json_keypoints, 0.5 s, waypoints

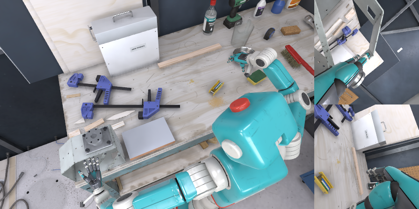R 411 -259 1341, 23 -17 -96, 89 43 14, 63, tips 10 -8 81, 14 69 82, 3 70 83, -8 70 80, -19 69 68. L 237 498 1294, 42 21 88, -91 11 40, 32, tips 45 -58 57, 23 -95 63, 4 -104 64, -15 -97 61, -32 -82 54. Camera -54 274 2014, 52 -16 -84, -37 -93 -6
{"right": {"points": [383.2, -238.1, 1456.0, 374.2, -277.0, 1335.4, 448.4, -240.9, 1347.0], "thumb": [9.9, -7.7, 81.3], "index": [13.9, 69.5, 82.1], "middle": [2.6, 69.9, 82.7], "ring": [-8.3, 70.2, 80.3], "little": [-18.6, 68.7, 67.6]}, "left": {"points": [186.7, 472.7, 1187.7, 213.6, 501.2, 1304.1, 260.5, 495.4, 1283.2], "thumb": [45.2, -57.7, 57.1], "index": [22.6, -95.0, 63.4], "middle": [3.6, -103.8, 64.3], "ring": [-14.8, -97.2, 61.5], "little": [-32.4, -81.8, 54.0]}}

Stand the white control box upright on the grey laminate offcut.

{"right": {"points": [383.5, -238.2, 1455.8, 374.4, -277.0, 1335.2, 448.7, -240.9, 1346.8], "thumb": [9.8, -7.6, 81.3], "index": [13.9, 69.4, 82.1], "middle": [2.6, 69.8, 82.7], "ring": [-8.3, 70.0, 80.3], "little": [-18.6, 68.6, 67.6]}, "left": {"points": [235.2, 471.4, 1187.8, 262.1, 499.8, 1304.3, 309.6, 494.0, 1283.0], "thumb": [46.0, -57.7, 57.1], "index": [22.8, -96.1, 61.3], "middle": [3.7, -103.8, 64.4], "ring": [-14.9, -97.2, 61.4], "little": [-32.5, -82.1, 54.1]}}
